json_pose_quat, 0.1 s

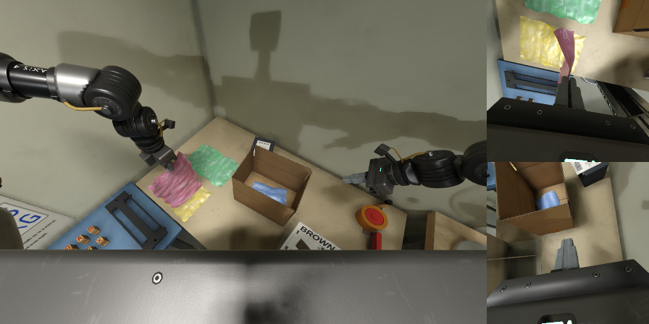R 388 -364 278, 29 50 -82, 87 -50 0, 0. L 420 259 303, -1 0 -100, -58 -81 0, 3. Base. Head 0 56. Camera 121 0 784, 56 0 -83, 0 -100 0
{"right": {"position": [0.388, -0.364, 0.278], "rotation": [0.151, -0.826, -0.476, -0.262], "gripper": 0.000}, "left": {"position": [0.420, 0.259, 0.303], "rotation": [0.001, 0.952, -0.305, -0.005], "gripper": 0.003}, "base": [0.000, 0.000, 0.000], "head": [0.001, 0.977]}

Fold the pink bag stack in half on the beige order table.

{"left": {"position": [0.420, 0.259, 0.304], "gripper": 0.001}, "head": [0.004, 0.978]}
